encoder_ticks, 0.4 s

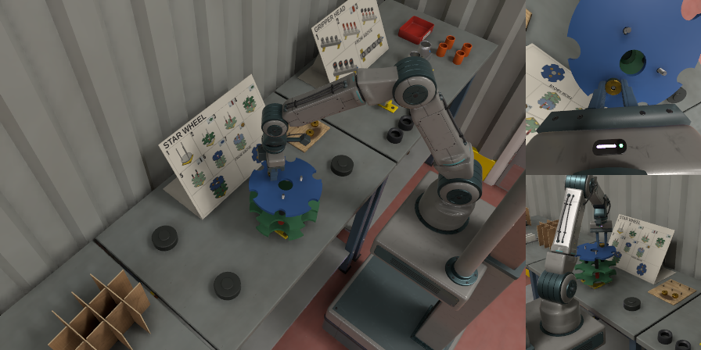R joints -24 29 12 93 -7 59 170, 507 290 203, 0 0 -100, -74 67 0, 27. Torso joints 557. Base. Camera -12 969 1308, 38 -47 -80, -76 -65 1
1775,2374,2187,3104,1972,2721,3984,27,557,0,0,2048

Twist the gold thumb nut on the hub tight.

1794,2374,2211,3105,1959,2723,3874,42,557,0,0,2048
